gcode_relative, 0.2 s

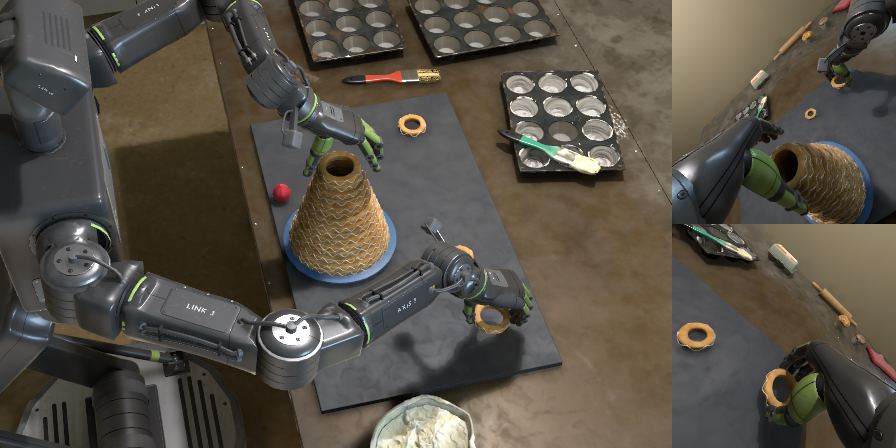R 690 -244 861, 2 0 -100, 99 10 2, 56, tips 16 9 125, 21 79 125, 4 80 125, -13 74 122, -28 76 109. L 485 -5 1021, 2 0 -100, -99 10 -2, 96, tips 15 11 123, 21 -105 125, 4 -106 125, -12 -106 122, -28 -104 102. Base. Camera 202 -1134 2288, 15 62 -77, 97 -23 0

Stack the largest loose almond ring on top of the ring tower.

T1 G91 G1 X-7.8 Y8.2 Z17.9 A0.0 B0.0 C0.0 S41.6
T1 M100 (thumb) -1.1 0.6 -0.7
T2 G91 G1 X4.7 Y5.9 Z15.8
